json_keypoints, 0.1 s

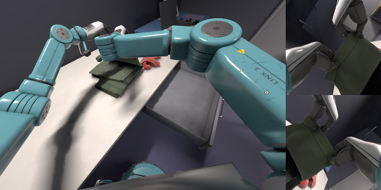R 701 -6 1036, 58 -39 -71, 77 1 63, 0, tips 17 43 122, 22 58 125, 4 56 124. L 769 95 1036, 58 -40 -71, -41 61 -68, 1, tips 17 -42 122, 22 -59 126, 4 -58 124. Base. Head -8 52. Camera 182 -10 1261, 61 -8 -79, -14 -99 0
{"right": {"points": [630.9, 41.6, 1121.3, 693.3, -5.7, 1029.8, 708.8, -5.5, 1042.5], "thumb": [16.6, 42.7, 121.7], "index": [21.8, 58.3, 125.4], "middle": [4.3, 55.8, 124.0]}, "left": {"points": [699.3, 142.7, 1121.2, 765.1, 101.3, 1029.1, 773.7, 88.6, 1043.3], "thumb": [16.6, -42.2, 122.4], "index": [22.3, -58.7, 125.8], "middle": [4.1, -57.6, 124.1]}, "base": [0.0, 0.0, 0.000], "head": [-0.138, 0.909]}

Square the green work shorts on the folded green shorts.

{"right": {"points": [631.1, 40.5, 1121.5, 693.5, -6.9, 1030.1, 709.0, -6.7, 1042.8], "thumb": [17.1, 53.2, 117.7], "index": [20.4, 45.0, 120.2], "middle": [4.9, 52.8, 122.4]}, "left": {"points": [700.1, 144.0, 1121.5, 766.3, 102.6, 1029.7, 774.5, 90.5, 1043.3], "thumb": [17.5, -55.0, 117.5], "index": [20.5, -44.4, 120.3], "middle": [4.3, -53.5, 122.1]}, "base": [-0.2, 0.1, 0.000]}
